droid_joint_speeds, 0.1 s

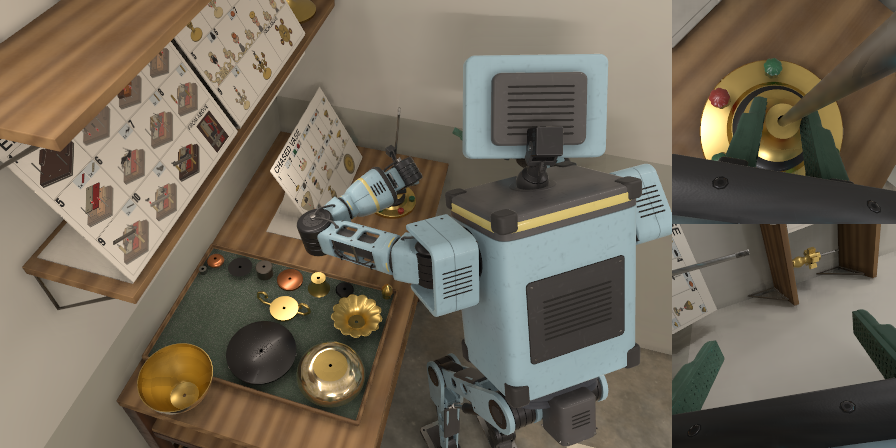R joints 63 26 -33 138 18 -34 -60, 476 -34 341, 62 70 34, -23 -25 94, 110. L joints 98 42 -76 121 41 -81 67, 552 141 76, 61 -11 -78, -17 -99 1, 30. Torso joints 367. Base. Camera -591 700 1274, 64 -21 -74, -32 -95 -1

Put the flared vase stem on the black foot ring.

[0.00, 0.00, 0.00, 0.01, 0.00, -0.01, 0.00, 0.00, 0.00, 0.01, 0.01, 0.05, 0.00, -0.03, 0.02, 1.00, 0.000, 0.000, 0.000, 0.00]
